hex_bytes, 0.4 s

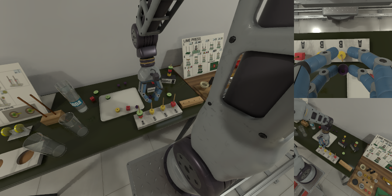R 22 349 314, 12 94 -32, -93 0 -36, 14, tips 18 -15 147, 18 15 147, -18 16 147, -18 -16 147. Base. Head -21 48. Camera 519, 0 75 66, 100 0 0

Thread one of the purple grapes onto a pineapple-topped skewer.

84280385287889E82FE2C8008008008008008008007F17F980080D7FA800800800800800
